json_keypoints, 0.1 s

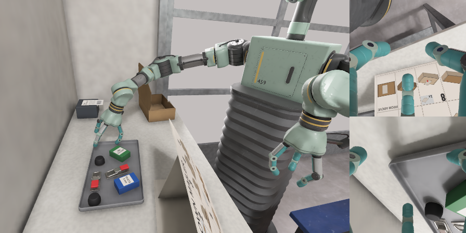R 617 -457 43, 35 -15 -92, -8 98 -19, 111, tips 0 -64 147, 54 31 147, -56 32 147. L 368 211 201, 0 -1 -100, 35 94 -1, 52, tips 0 34 147, 30 -17 147, -30 -17 147. Base. Camera 895 287 549, -62 -65 -44, -75 66 8
{"right": {"points": [574.9, -439.1, 153.6, 622.8, -521.5, 55.6, 612.0, -393.5, 30.2], "thumb": [0.0, -64.2, 147.0], "index": [53.7, 30.7, 147.2], "middle": [-55.6, 32.2, 146.7]}, "left": {"points": [367.8, 211.9, 321.2, 380.3, 245.1, 201.0, 355.2, 177.2, 201.4], "thumb": [0.0, 34.2, 146.9], "index": [29.7, -16.9, 146.9], "middle": [-29.6, -17.0, 147.0]}, "base": [0.0, 0.0, 0.000]}

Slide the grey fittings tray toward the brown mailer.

{"right": {"points": [539.8, -451.7, 155.0, 592.8, -532.1, 55.6, 569.0, -398.3, 30.6], "thumb": [0.0, -65.2, 147.0], "index": [60.7, 30.7, 147.2], "middle": [-56.6, 33.2, 146.7]}, "left": {"points": [367.4, 211.5, 321.4, 380.0, 245.0, 201.2, 354.7, 176.6, 201.6], "thumb": [0.0, 34.1, 146.8], "index": [29.8, -17.0, 146.9], "middle": [-29.6, -17.1, 146.9]}, "base": [0.1, 0.1, 0.000]}
